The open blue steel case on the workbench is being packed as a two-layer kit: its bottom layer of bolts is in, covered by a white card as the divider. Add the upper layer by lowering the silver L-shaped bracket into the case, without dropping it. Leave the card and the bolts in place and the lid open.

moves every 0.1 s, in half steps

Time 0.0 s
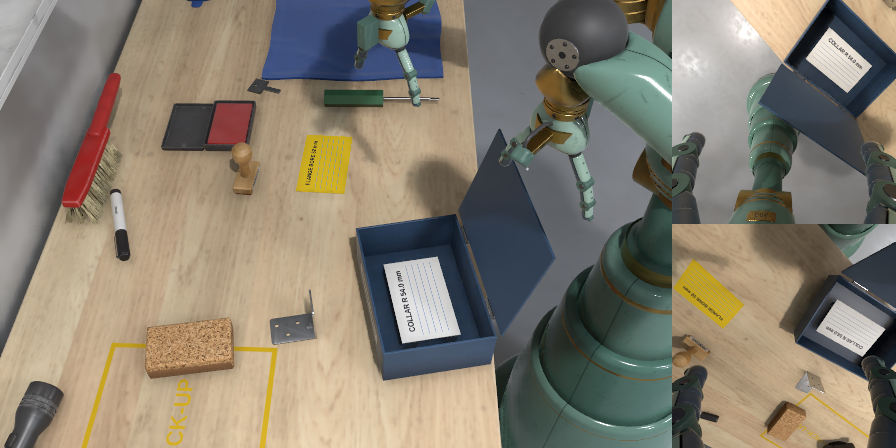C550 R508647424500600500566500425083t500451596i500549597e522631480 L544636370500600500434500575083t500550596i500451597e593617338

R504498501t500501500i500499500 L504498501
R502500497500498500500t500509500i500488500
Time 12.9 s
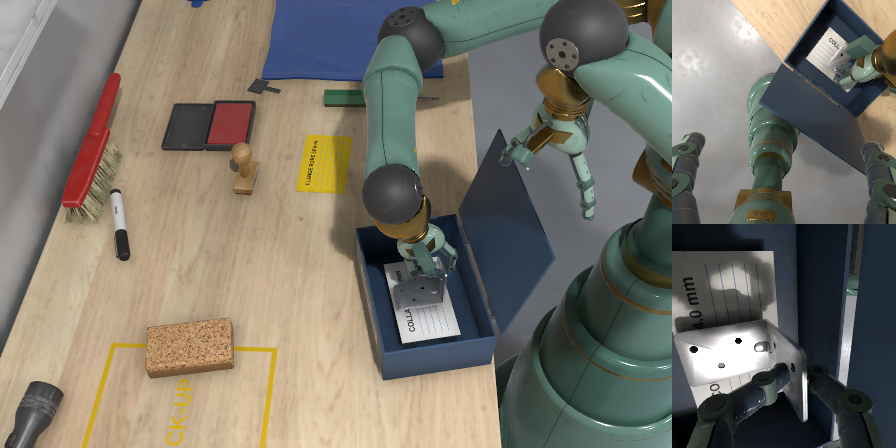C550 R524695387536593505592463515000t500499594i500506596e518649448 L544636370500600500434500575083t500550596i500451597e593617338

R503508502
R503506502
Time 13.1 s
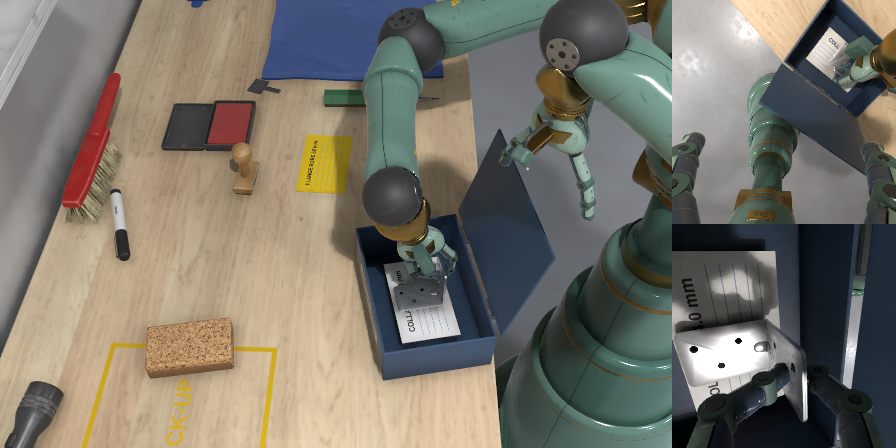C550 R524696388536593505592463515000t500499594i500506596e518650448 L544636370500600500434500575083t500550596i500451597e593617338

R503506502
R503504499
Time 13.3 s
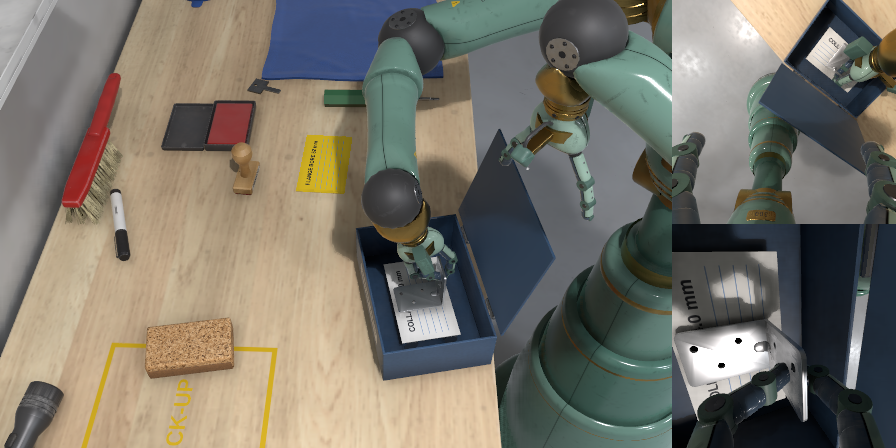C550 R524697388536593505592463515000t500499594i500506596e518650448 L544636370500600500434500575083t500550596i500451597e593617338

R503502499
R504500501
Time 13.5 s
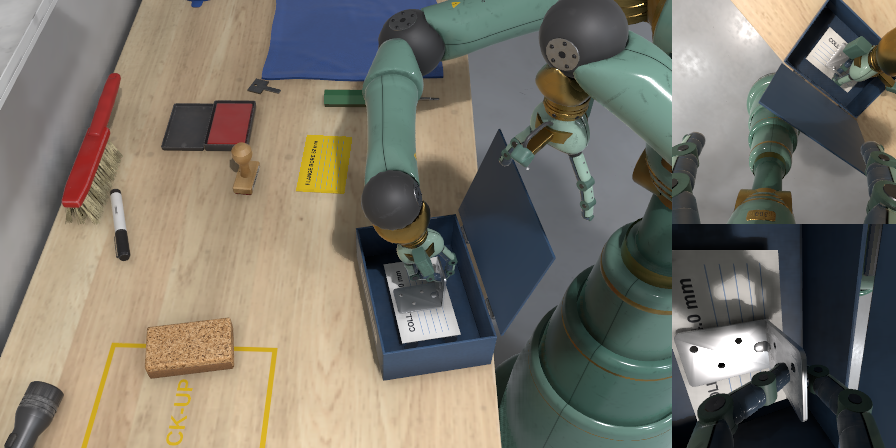C550 R524697388536593505592463515000t500499594i500506596e518650448 L544636370500600500434500575083t500550596i500451597e593617338

R504500501
hold
R502498501
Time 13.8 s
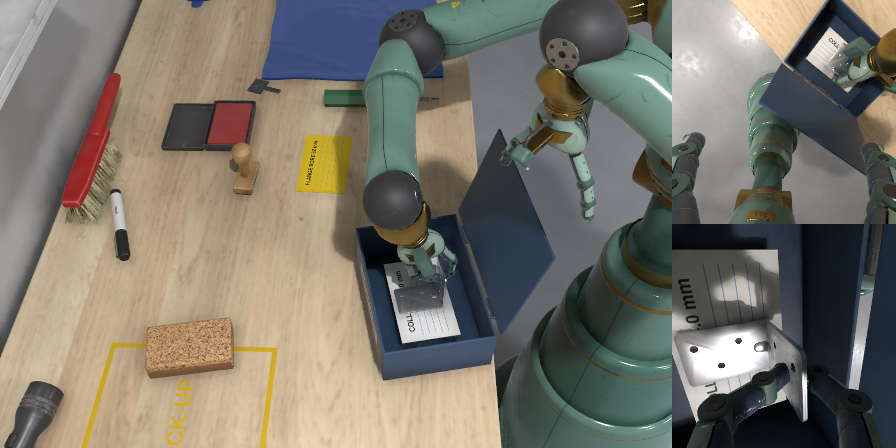C550 R524697388536593505592463515000t500499594i500506596e518650448 L544636370500600500434500575083t500550596i500451597e593617338

hold
R502500501
hold
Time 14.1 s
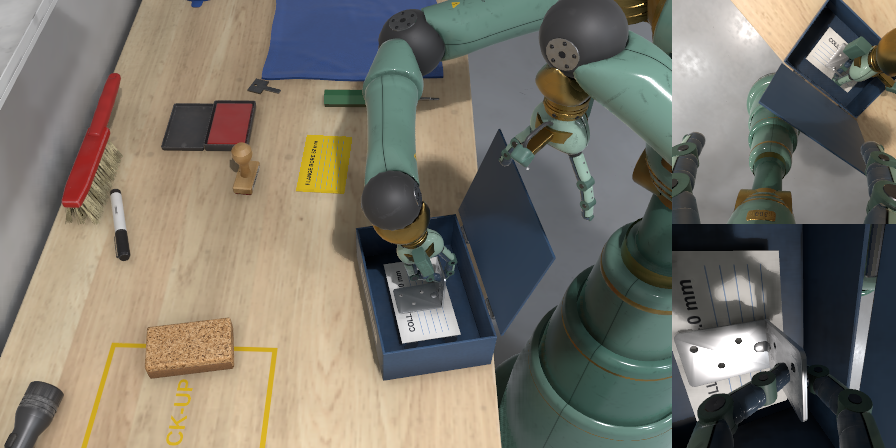C550 R524697388536593505592463515000t500499594i500506596e518650448 L544636370500600500434500575083t500550596i500451597e593617338

R503500499
R504500498
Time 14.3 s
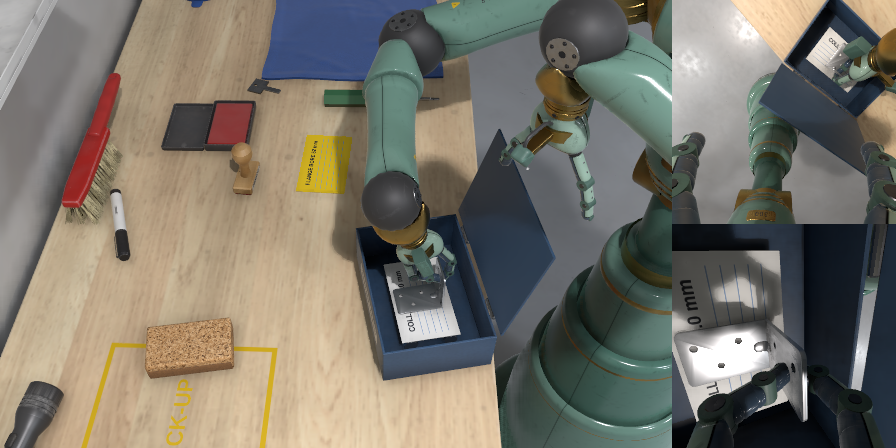C550 R524698388536593505592463515000t500499594i500506596e518650448 L544636370500600500434500575083t500550596i500451597e593617338

R504502498
hold
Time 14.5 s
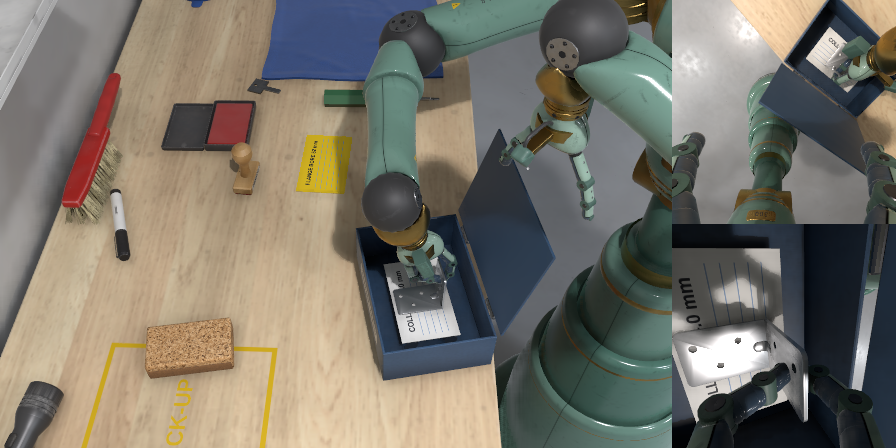C550 R524698387536593505592463515000t500500594i500506596e518651447 L544636370500600500434500575083t500550596i500451597e593617338

R503498499
hold
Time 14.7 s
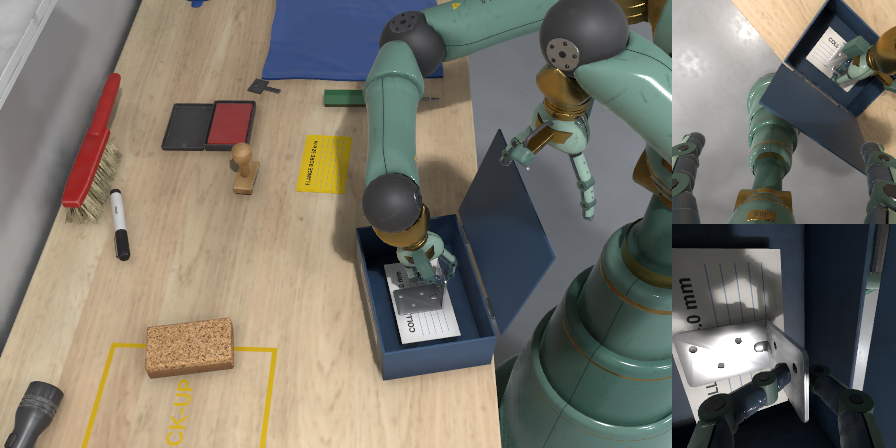C550 R524698387536593505592463515000t500500594i500506596e518651447 L544636370500600500434500575083t500550596i500451597e593617338

hold
hold
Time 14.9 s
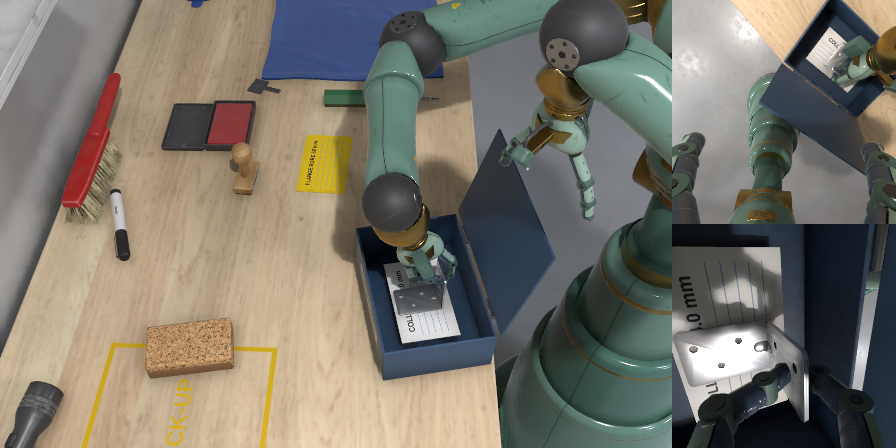C550 R524698387536593505592463515000t500500594i500506596e518650447 L544636370500600500434500575083t500550596i500451597e593617338

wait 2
Rt500522482i500466440
Rt500512493i500468469
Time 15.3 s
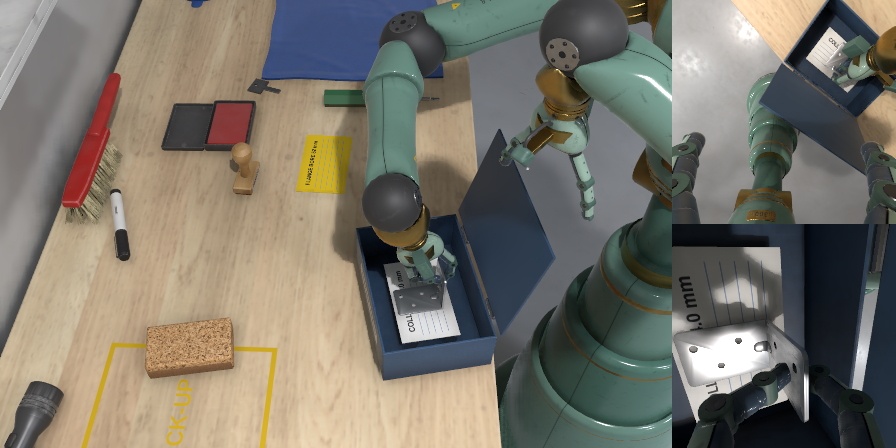C550 R524698387536593505592463515000t500500594i500506596e518650447 L544636370500600500434500575083t500550596i500451597e593617338

Rt500499500i500489495
Rt500498500i500503500
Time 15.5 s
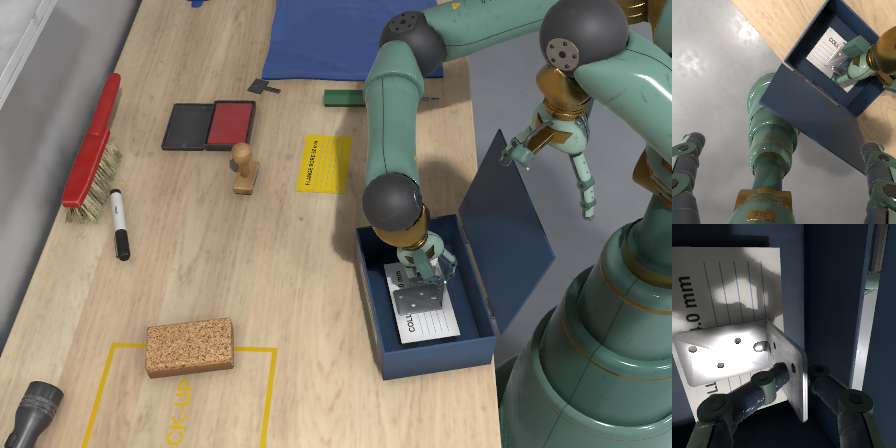C550 R524698387536593505592463515000t500498594i500506596e518650447 L544636370500600500434500575083t500550596i500451597e593617338

Rt500497500i500505500
R502500501t500487501i500513500
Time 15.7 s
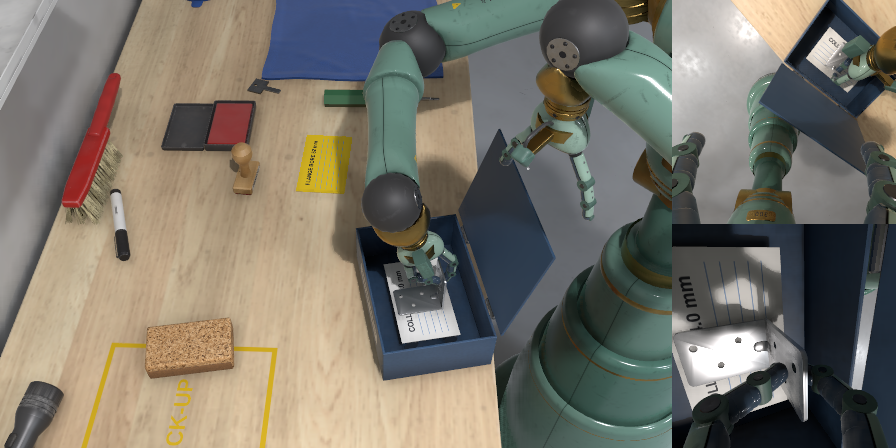C550 R524698387536593505592463515001t500497594i500509596e518650447 L544636370500600500434500575083t500550596i500451597e593617338

Rt500481502i500515500
Rt500485501i500510500
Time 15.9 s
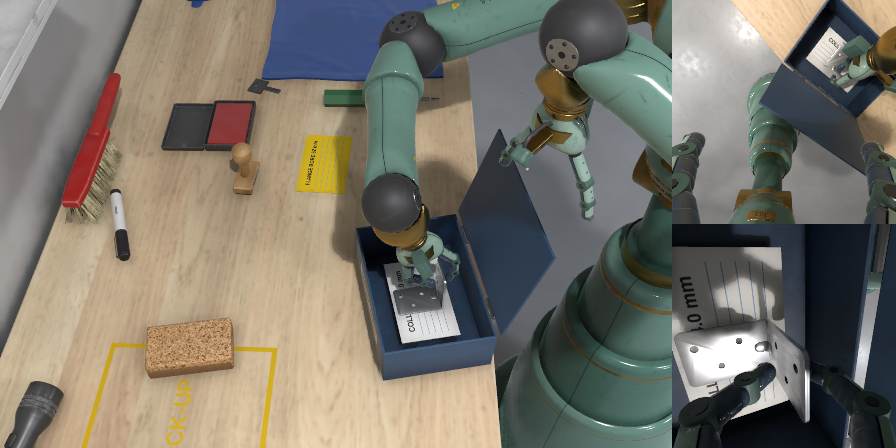C550 R524698387536593505592463515013t500490595i500514596e518651447 L544636370501600500434500575083t500550596i500451597e593617338

Rt500493501i500504501
hold
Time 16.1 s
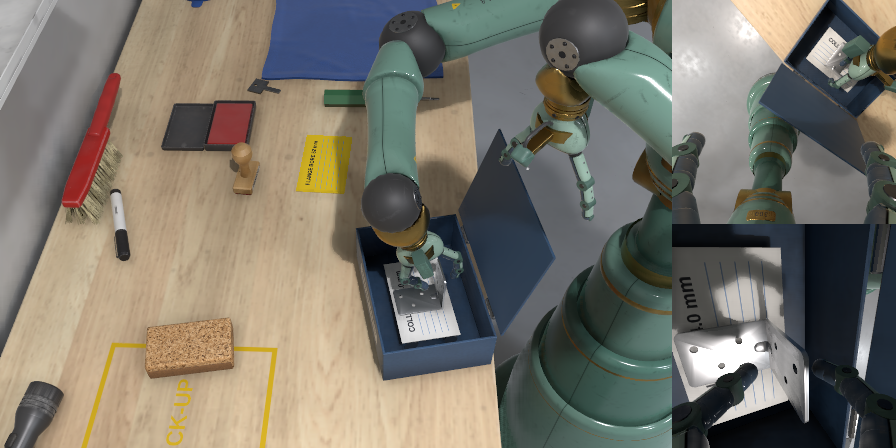C550 R524698387536593505592463515031t500479596i500521597e518651447 L544636370500600500434500575083t500550596i500451597e593617338

Ri500499500
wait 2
R503494502
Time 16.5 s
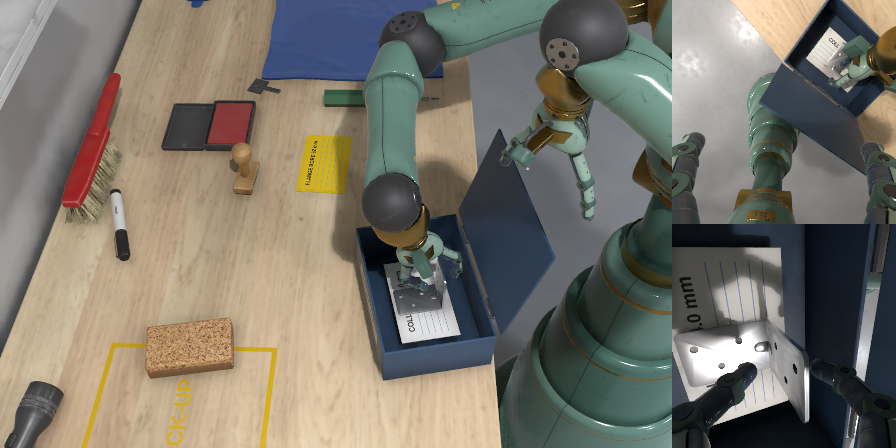C550 R524698387536593505592463515030t500479596i500520597e518651447 L544636370500600500434500575083t500550596i500451597e593617338

R502492504
R503486502
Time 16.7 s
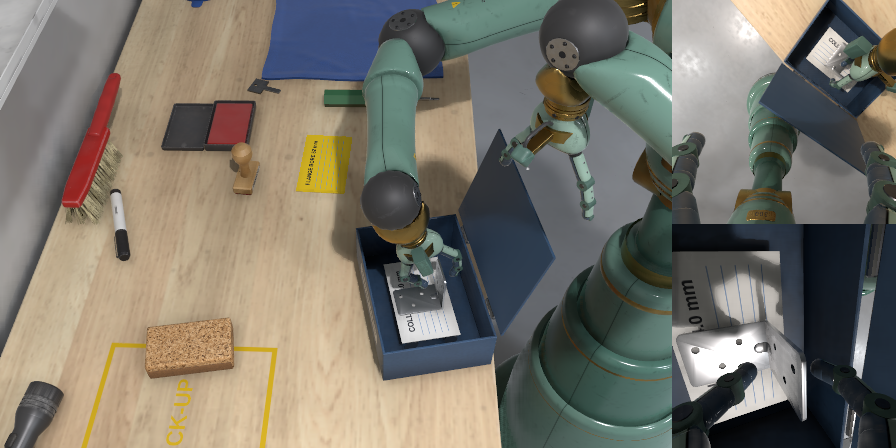C550 R523697388536593505592463515030t500479596i500520596e518650448 L544636370500600500434500575083t500550596i500451597e593617338

R504480501
R503474502
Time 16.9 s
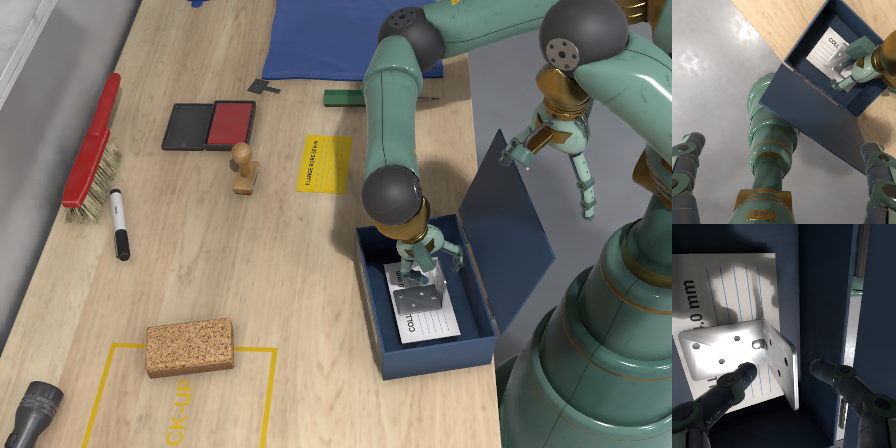C550 R524695388536593505592463515030t500479596i500520596e518649448 L544636370500600500434500575083t500550596i500451597e593617338

R502470501
R502466501501500503500
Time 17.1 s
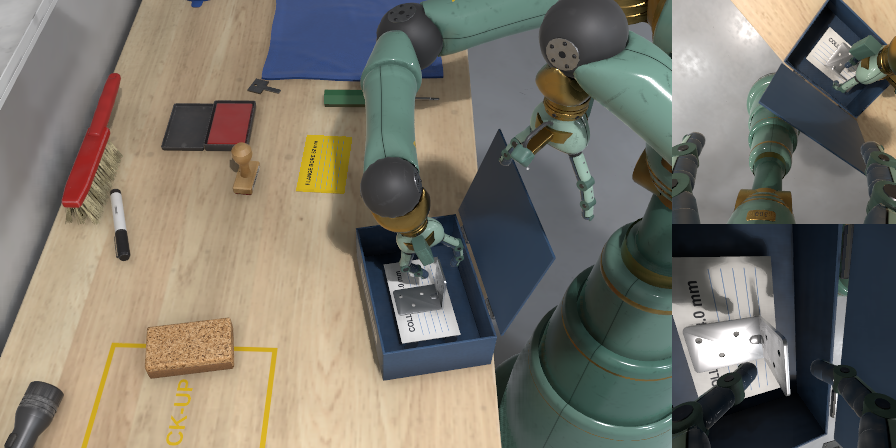C550 R523692388536593505592463515030t500479596i500520596e518648448 L544636370500600500434500575083t500550596i500451597e593617338

R502464501499500504500t500494500i500506500
R501460503498500506500t500482500i500518500
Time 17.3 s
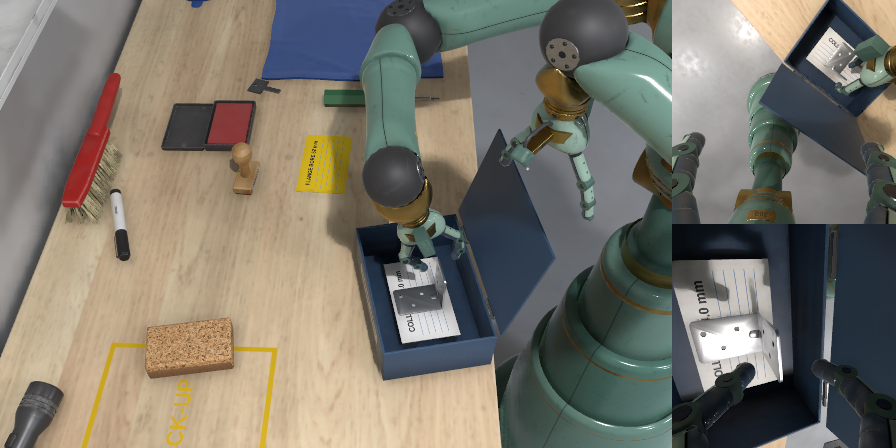C550 R523687388534594504593465515035t500476597i500522597e517647449 L544636370500600500434500575083t500550596i500451597e593617338

R499456504499500509500t500474500i500529500
R501456506499500512500t500478500i500524500
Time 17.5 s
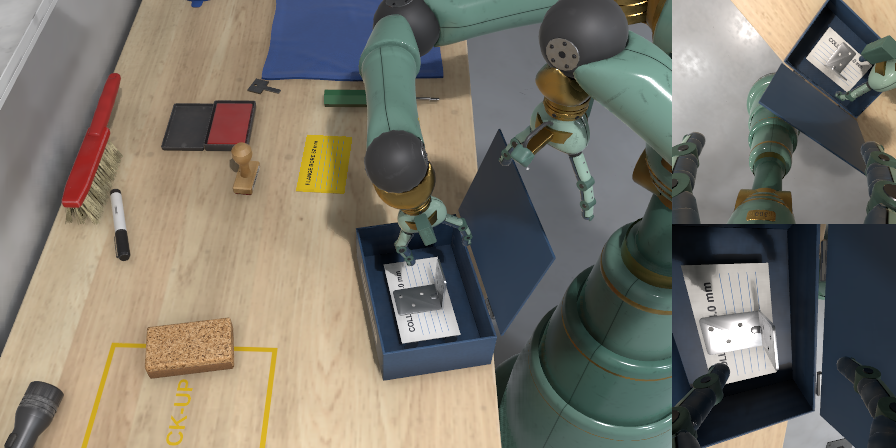C550 R523683389531595504594469515071t500459597i500541598e517644449 L544636370500600500434500575083t500550596i500451597e593617338

R498454506499500512500t500487499
R493454510498500513500
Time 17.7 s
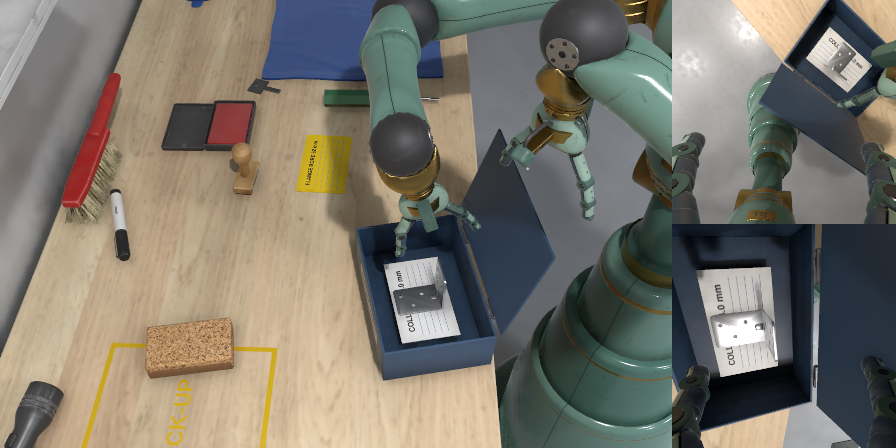C550 R522679389527596504595472515083t500452597i500549597e516642450 L544636370500600500434500575083t500550596i500451597e593617338

R488458514497500515500
R484458516497500515500
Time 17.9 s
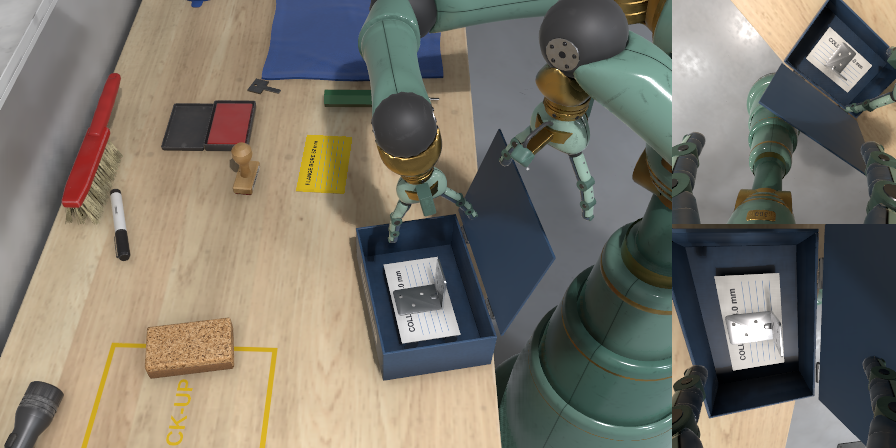C550 R520673391521598503597479515083t500450596i500550597e516640452 L544636370500600500434500575083t500550596i500451597e593617338

R483460518499500516500
R480462518499500516500
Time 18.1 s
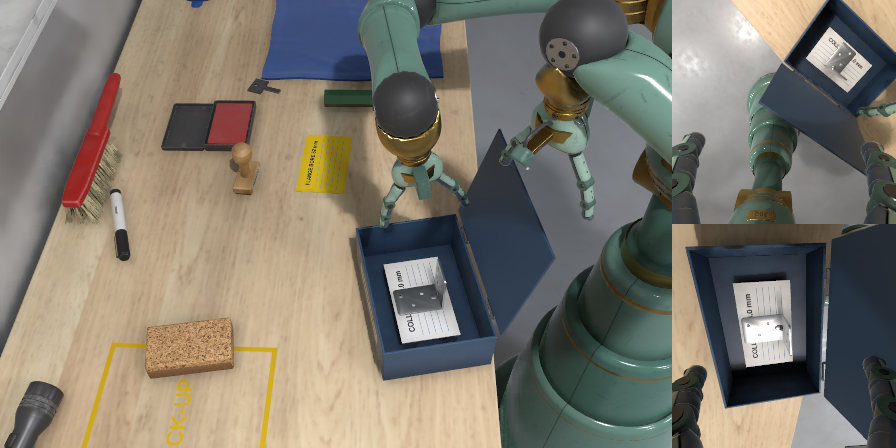C550 R518669393514599502598485515083t500450596i500550597e516637454 L544636370500600500434500575083t500550596i500451597e593617338

R478466521499500516500
R478470521497500515500
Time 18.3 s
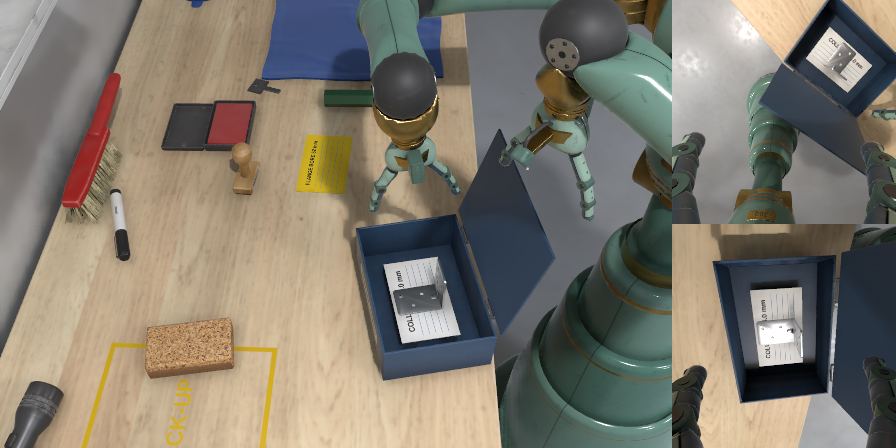C550 R515666395509600501598491515083t500450596i500550597e515635456 L544636370500600500434500575083t500550596i500451597e593617338

R479474520498498513500
R482480519499498512500
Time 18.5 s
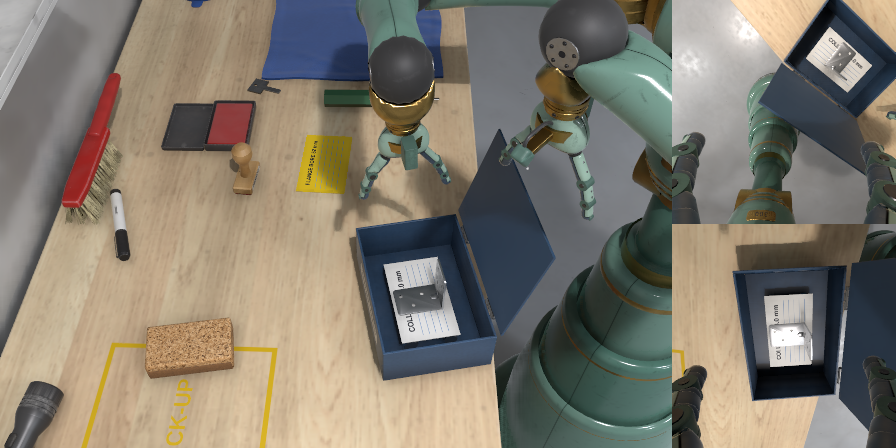C550 R512663398504600501599496516083t500450596i500550597e516634458 L544636370500600500434500575083t500550596i500451597e593617338

R483484518498500511500
R489488512
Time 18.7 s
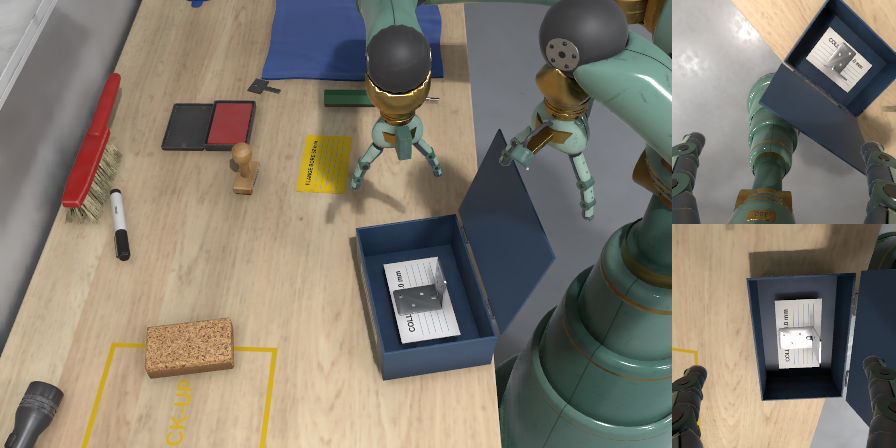C550 R510662399501600500599500516083t500450596i500550597e516633460 L544636370500600500434500575083t500550596i500451597e593617338

R497492508499500504500
R499496504
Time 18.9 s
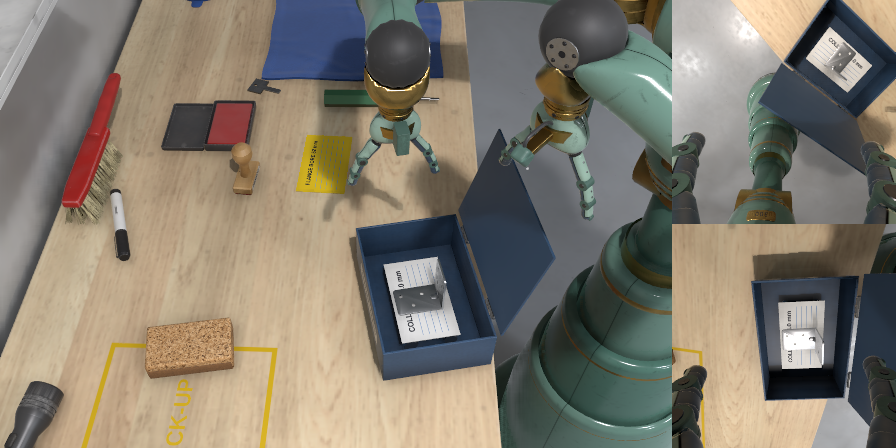C550 R509661400499600500599501516083t500450596i500550597e516633461 L544636370500600500434500575083t500550596i500451597e593617338

hold
R503498499
